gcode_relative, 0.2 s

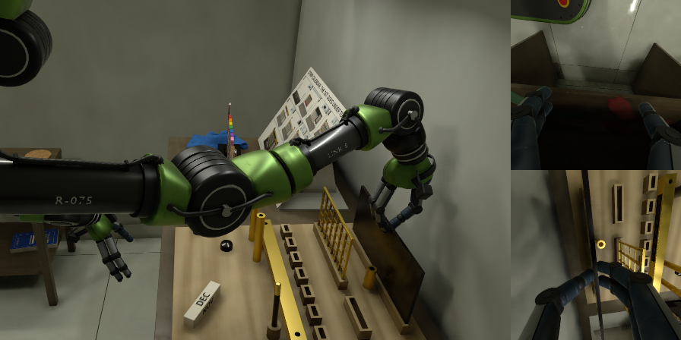R 774 43 951, -10 0 -99, -99 0 10, 1, tips 0 -9 145, 12 8 146, -12 8 146. L 232 295 682, 48 0 -88, 0 100 -1, 126, tips 0 72 146, 12 -71 147, -12 -71 147. Base. Camera 385 -598 1423, 16 86 -48, 99 -14 7

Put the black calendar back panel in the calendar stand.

T1 G91 G1 X-6.8 Y7.4 Z46.1 A-0.2 B-0.4 C0.0 S0.0
T2 G91 G1 X0.0 Y0.0 Z0.0 A0.0 B0.0 C0.0 S125.4
